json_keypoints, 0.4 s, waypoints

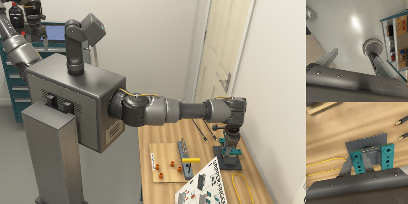R 511 -553 100, 0 0 -100, 87 49 0, 31. L 345 530 445, 0 0 -100, 0 -100 0, 110. Base. Camera -740 -729 1201, 74 37 -57, 48 -87 6
{"right": {"points": [510.6, -552.6, 220.1, 488.3, -565.3, 100.2, 532.8, -540.3, 100.1]}, "left": {"points": [345.4, 530.2, 565.2, 345.4, 465.2, 445.2, 345.4, 595.2, 445.1]}, "base": [0.0, 0.0, 0.000]}

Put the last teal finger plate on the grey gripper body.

{"right": {"points": [510.7, -552.6, 218.0, 481.9, -569.0, 98.0, 539.5, -536.7, 98.0]}, "left": {"points": [345.7, 530.2, 565.2, 345.7, 465.1, 445.2, 345.7, 595.1, 445.1]}}
